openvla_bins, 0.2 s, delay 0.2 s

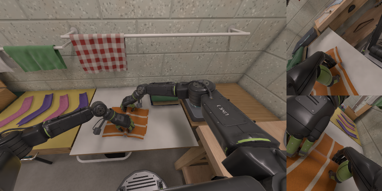R -104 108 700, 0 70 72, -100 -3 2, 35, tips 15 24 123, 21 74 125, 4 74 125, -12 71 122, -27 73 109. L -109 214 593, 1 71 71, -100 -2 3, 32, tips 15 -25 124, 21 -71 125, 4 -74 125, -13 -71 122, -28 -73 110. Base. Head -8 45. Camera 587, 0 -71 -71

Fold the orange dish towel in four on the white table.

127 128 128 128 128 128 42 127 124 130 128 128 129 128 126 128 128 126 128 128 126 128 128 128 128 128 128 128 132 127 130 129 128 126 128 128 128 128 128 128 128 128 128 128 128 128 128 128 128
